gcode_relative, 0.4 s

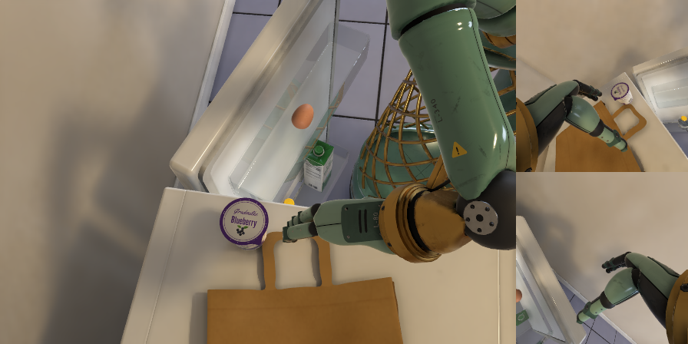R 360 6 1091, 0 0 -100, 100 0 0, 81, tips 13 -10 103, 18 89 104, 3 89 105. L 244 463 1028, 5 -16 -99, -98 -19 -2, 81, tips 13 10 103, 18 -89 104, 3 -89 105. Camera 254 611 1518, 17 -38 -91, -98 -18 -10

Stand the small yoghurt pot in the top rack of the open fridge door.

T1 G91 G1 X-0.3 Y0.8 Z0.0
T2 G91 G1 X67.6 Y3.1 Z-27.9 A-9.6 B-1.3 C11.8 S80.6
